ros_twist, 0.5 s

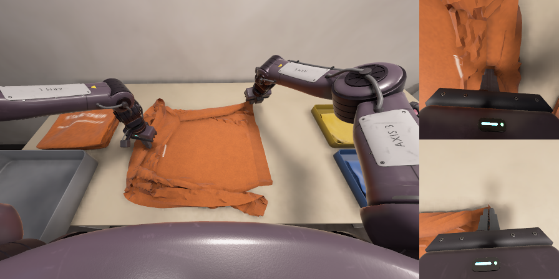R 748 -234 45, 43 0 -90, 14 -99 7, 2. L 489 265 22, 0 0 -100, 21 98 0, 0. Base. Head 0 55. Camera 128 -13 587, 57 1 -82, 0 -100 -1

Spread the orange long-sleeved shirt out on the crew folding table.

right_twist: {linear: {x: 0.008, y: 0.001, z: -0.013}, angular: {x: 0.00, y: -0.01, z: 0.02}}
right_gripper: {position: 0.000}
left_twist: {linear: {x: 0.000, y: 0.000, z: 0.000}, angular: {x: 0.00, y: 0.00, z: 0.00}}
left_gripper: {position: 0.000}
cmd_vel: {linear: {x: 0.000, y: 0.000}, angular: {z: 0.000}}
head: {pan: 0.00, tilt: 0.00}
